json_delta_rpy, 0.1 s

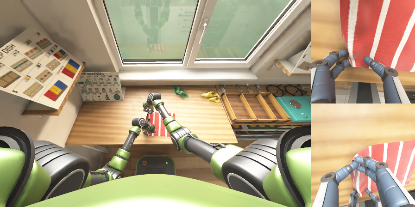R 545 46 848, 0 -13 -99, -1 -99 13, 0, tips 0 -18 142, 12 -9 142, -12 -8 142. L 368 48 797, 0 1 -100, -1 -100 -1, 32, tips 0 10 146, 12 -46 147, -12 -33 147. Base. Head 0 58. Camera 102 1 1709, 53 0 -85, 0 -100 0

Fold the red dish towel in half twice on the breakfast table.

{"left": {"position": {"x": 0.1, "y": -1.6, "z": -0.2}, "rotation": {"roll": 0.1, "pitch": 0.0, "yaw": 0.0}, "grip": 0.20, "thumb": {"thumb_x": 0.0, "thumb_y": -2.1, "thumb_z": 0.0}, "index": {"index_x": 0.0, "index_y": 2.3, "index_z": 0.3}, "middle": {"middle_x": 0.0, "middle_y": 1.7, "middle_z": 0.1}}}
